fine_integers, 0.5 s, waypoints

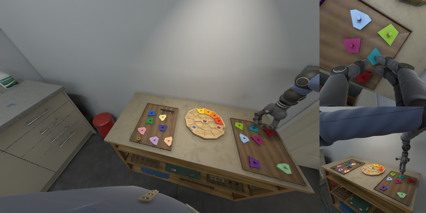R 801 -486 86, 0 1 -100, 87 49 1, 17, tips 0 -21 177, 15 19 178, -15 19 178. Base. Camera 133 21 705, 67 25 -70, 35 -94 -1
80093,-48603,8630,-15842,-27074,-144,1722,0,-2062,17695,1517,1931,17799,-1517,1889,17787,0,0,0

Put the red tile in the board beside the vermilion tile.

80922,-58014,7337,-18986,-25063,-56,1733,0,-2098,17698,1517,2025,17841,-1517,1934,17813,23,68,2
